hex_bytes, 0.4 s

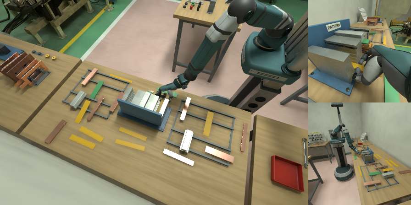R 44 798 463, -24 75 -62, -93 0 36, 7, tips 18 31 107, 18 61 108, 6 44 67. Base. Camera 842, -1 87 50, 100 1 0

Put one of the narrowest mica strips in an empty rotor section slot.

7F97FF81080F801822F478047EE80A807822814800800800800800800
